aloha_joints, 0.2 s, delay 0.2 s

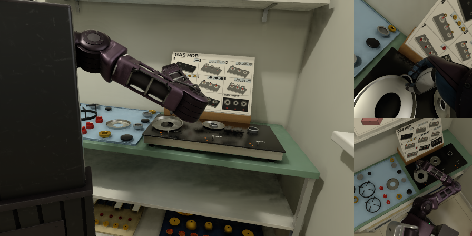R joints -51 49 58 125 49 -77 37, 265 -491 112, -5 4 -100, 78 -62 -6, 20, tips 12 23 105, 20 55 106, 5 55 105, -8 34 55, -18 33 50. Torso joints 711. Base. Camera -638 -135 417, 87 -37 -33, -37 -93 6
[-0.884, 0.854, 1.019, 2.181, 0.860, -1.348, 0.643, 0.25, 0.012, 0.023, 0.105, 0.020, 0.055, 0.106, 0.005, 0.055, 0.105, -0.008, 0.034, 0.055, -0.018, 0.033, 0.050, 0.711, 0.000, 0.000, 0.000]

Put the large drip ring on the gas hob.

[-0.881, 0.851, 1.009, 2.180, 0.853, -1.341, 0.645, 0.24, 0.013, 0.023, 0.105, 0.020, 0.055, 0.106, 0.005, 0.056, 0.105, -0.008, 0.033, 0.055, -0.017, 0.033, 0.049, 0.711, 0.000, 0.000, 0.000]
